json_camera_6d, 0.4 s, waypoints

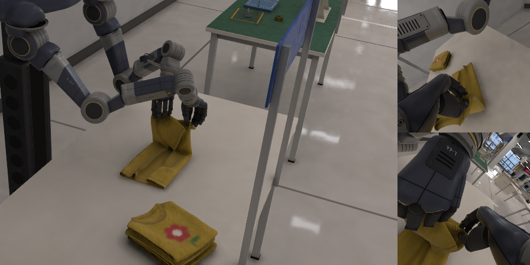R -37 -36 1894, -11 86 50, 42 -41 81, 0, tips 17 42 122, 22 57 125, 4 56 125, -13 50 122, -28 52 109. L -150 -67 1922, -11 86 50, 18 -48 86, 0, tips 16 -44 122, 22 -57 126, 4 -56 125, -13 -51 121, -27 -53 109. Base. Camera 1051, 11 -86 -50
{"right": {"position": [-0.037, -0.036, 1.894], "rotation": [-0.900, -0.301, 0.316, 0.422, -0.414, 0.807], "gripper": 0.000, "thumb": [0.017, 0.042, 0.122], "index": [0.022, 0.057, 0.125], "middle": [0.004, 0.056, 0.125], "ring": [-0.013, 0.050, 0.122], "little": [-0.028, 0.052, 0.109]}, "left": {"position": [-0.150, -0.067, 1.922], "rotation": [-0.978, -0.181, 0.099, 0.175, -0.476, 0.862], "gripper": 0.000, "thumb": [0.016, -0.044, 0.122], "index": [0.022, -0.057, 0.126], "middle": [0.004, -0.056, 0.125], "ring": [-0.013, -0.051, 0.121], "little": [-0.027, -0.053, 0.109]}, "base": [0.000, 0.000, 0.000]}

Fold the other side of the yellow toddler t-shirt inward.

{"right": {"position": [-0.050, -0.018, 1.864], "rotation": [-0.900, -0.301, 0.316, 0.422, -0.414, 0.807], "gripper": 0.000, "thumb": [0.019, 0.064, 0.111], "index": [0.020, 0.041, 0.118], "middle": [0.005, 0.048, 0.121], "ring": [-0.013, 0.051, 0.122], "little": [-0.028, 0.053, 0.109]}, "left": {"position": [-0.162, -0.050, 1.892], "rotation": [-0.979, -0.181, 0.099, 0.175, -0.475, 0.862], "gripper": 0.000, "thumb": [0.018, -0.066, 0.111], "index": [0.020, -0.041, 0.119], "middle": [0.004, -0.048, 0.121], "ring": [-0.013, -0.051, 0.121], "little": [-0.027, -0.053, 0.109]}, "base": [0.000, 0.000, 0.000]}
